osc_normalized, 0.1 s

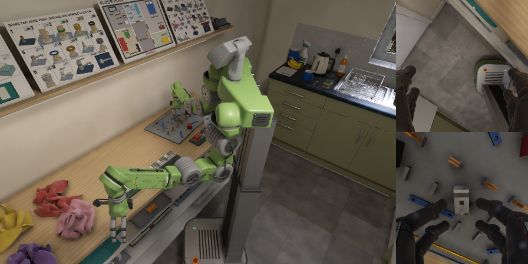R 297 -700 908, 0 0 -100, 0 100 0, 39, tips 18 -27 147, 18 27 147, -18 28 146, -18 -28 146. L 480 420 1147, 0 0 -100, 0 -100 0, 126, tips 18 74 147, 18 -74 147, -18 -74 147, -18 74 147. Base. Camera 254 1040 2068, -6 -80 -60, -100 4 5

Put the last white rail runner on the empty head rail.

[0.001, 0.002, -0.024, 0.000, 0.000, 0.000, 0.56, 0.000, 0.007, 0.000, 0.000, -0.006, 0.003, 0.000, -0.010, 0.000, 0.000, 0.010, 0.000, 0.000, 0.000, 0.000, 0.000, 0.000, 0.000, -1.00, 0.000, 0.000, 0.000, 0.000, 0.000, 0.000, 0.000, 0.000, 0.000, 0.000, 0.000, 0.000, 0.000, 0.000, 0.000]
